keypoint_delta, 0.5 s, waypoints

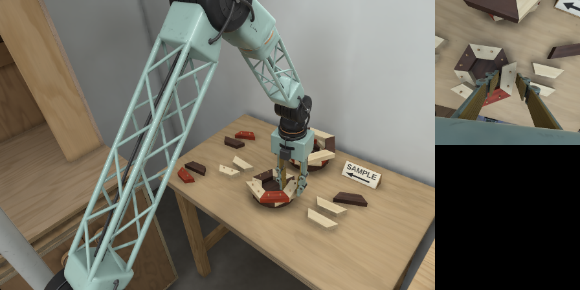R 166 846 838, 0 100 0, 81 0 -58, 53. Base. Camera 927, -8 60 80, 99 13 0

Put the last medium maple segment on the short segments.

R476455518496500493506500509 B500500500
